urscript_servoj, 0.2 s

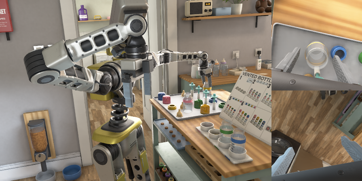R joints -3 112 34 113 -57 108 -145, 304 -353 367, 0 0 -100, 0 100 0, 110. L joints 117 100 -118 56 -93 75 0, 253 756 113, 15 14 -98, 67 -74 0, 76. Torso joints 486. Base. Camera 647 -977 598, -47 83 -28, 88 48 -6
servoj([-0.0513, 1.9461, 0.5980, 1.9657, -0.9901, 1.8787, -2.5301]) # right
rq_move(0) # right
servoj([2.0415, 1.7440, -2.0576, 0.9835, -1.6282, 1.3054, 0.0006]) # left
rq_move(78) # left
set_torso([0.486])
set_base([0.000, 0.000, 0.0000])

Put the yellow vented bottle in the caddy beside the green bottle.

servoj([2.0047, 1.7240, -2.1688, 0.9592, -1.5278, 1.1906, -0.0101]) # left
set_base([0.000, 0.000, -0.0002])
